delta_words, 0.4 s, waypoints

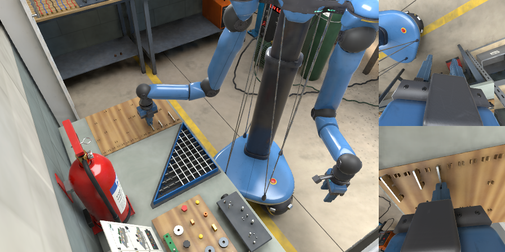R -232 1129 998, 0 100 0, -86 0 -51, 3. L 554 1077 546, 0 100 0, -10 0 -100, 46. Base. Camera 1154, -1 76 65, 100 2 0

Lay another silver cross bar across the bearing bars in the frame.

R up 40 close 3 L right 0
